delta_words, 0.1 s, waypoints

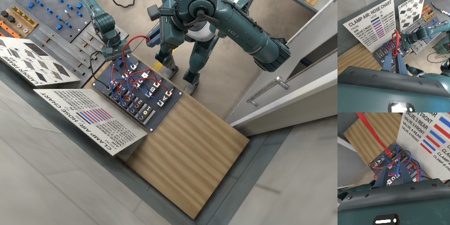R -195 904 370, 24 79 -57, -93 1 -37, 33. L -53 597 338, -61 79 -2, -4 0 100, 12. Base. Camera 1208, 0 98 19, 100 0 0

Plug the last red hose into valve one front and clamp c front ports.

R right 20 down 14 near 26 cw 1 close 4 L near 1 tipaway 0 close 12 B500500500
